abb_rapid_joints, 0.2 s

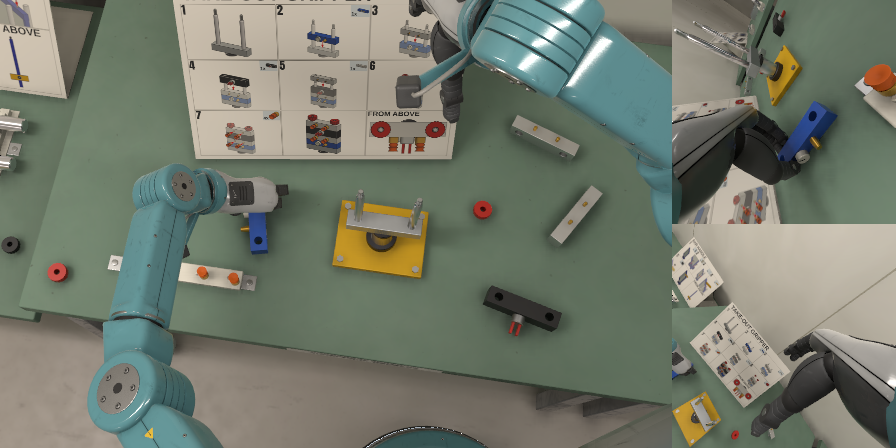R joints 118 -5 -53 60 55 -113 52, 527 15 1328, 0 0 -100, 100 0 0, 96, tips 15 -12 123, 21 106 124, 4 106 125. L joints 65 33 -64 53 103 -61 -101, 604 223 838, 34 -4 -94, 11 99 0, 20, tips 15 -29 124, 21 -64 125, 4 -64 125. Torso joints 317. Base. Camera 174 193 1960, 31 -7 -95, -20 -98 1
T_ROB_R: MoveAbsJ [118.1,-4.6,-52.6,60.2,54.8,-112.6,52.2], vmax, fine, tool0;
T_ROB_R: g_MoveTo 96.0;
T_ROB_R: Set_thumb [15.0,-12.0,123.1];
T_ROB_R: Set_index [21.2,105.6,124.3];
T_ROB_R: Set_middle [4.0,106.3,125.3];
T_ROB_L: MoveAbsJ [64.9,33.1,-63.5,53.2,103.4,-60.7,-100.7], vmax, fine, tool0;
T_ROB_L: g_MoveTo 20.2;
T_ROB_L: Set_thumb [15.1,-28.6,124.1];
T_ROB_L: Set_index [20.6,-63.5,125.1];
T_ROB_L: Set_middle [4.2,-64.1,124.9];
Set_torso [316.8];
Set_base [0.0,0.0,0.0];

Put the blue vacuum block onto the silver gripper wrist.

T_ROB_R: MoveAbsJ [118.1,-4.5,-52.6,60.3,54.8,-112.7,52.2], vmax, fine, tool0;
T_ROB_L: MoveAbsJ [65.7,36.2,-63.7,60.2,101.8,-60.0,-93.9], vmax, fine, tool0;
T_ROB_L: g_MoveTo 5.2;
T_ROB_L: Set_thumb [18.1,-54.3,114.7];
T_ROB_L: Set_index [20.1,-47.9,119.5];
T_ROB_L: Set_middle [4.3,-55.2,122.0];
